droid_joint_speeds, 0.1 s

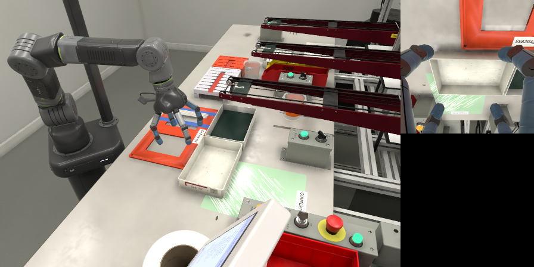R joints 6 29 66 81 151 -75 149, 436 355 155, 15 15 -98, -2 99 15, 120, tips 0 -70 147, 66 0 147, 0 66 147, -66 0 147. Camera 1113 150 684, -73 29 -61, 41 91 -6

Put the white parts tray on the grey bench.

[-0.20, 0.14, -0.13, 0.12, -0.14, 0.22, 0.17, 0.31, 0.000, 0.024, 0.002, -0.023, 0.000, 0.002, 0.000, -0.023, 0.002, 0.023, 0.000, 0.002]
